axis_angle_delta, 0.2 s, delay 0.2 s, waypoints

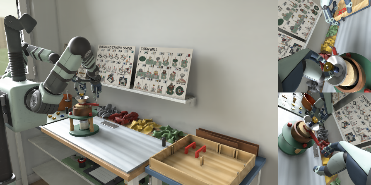R 432 -98 283, 0 0 -100, 74 67 0, 39, tips 13 13 105, 20 65 106, 5 65 105, -8 34 55. L 448 77 273, 0 0 -100, -82 57 0, 13, tips 13 -21 104, 13 -57 106, 6 -37 58, -8 -35 52. Base. Camera -375 -1211 657, 70 66 -25, 68 -73 -1

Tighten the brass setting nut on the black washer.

right position: 0.0 0.0 0.0; rotation: 0.30 0.64 -0.70 0.2; gripper: 3.9; thumb: 0.0 0.0 0.0; index: 0.0 0.0 0.0; middle: 0.0 -0.1 0.0; ring: 0.0 0.0 -0.1
left position: 0.0 0.0 -0.1; gripper: 0.0; thumb: -0.7 -1.4 -0.2; index: 0.8 1.3 -0.3; middle: 0.0 0.0 0.0; ring: 0.0 0.0 0.1
base: 0.0 0.0 0.0
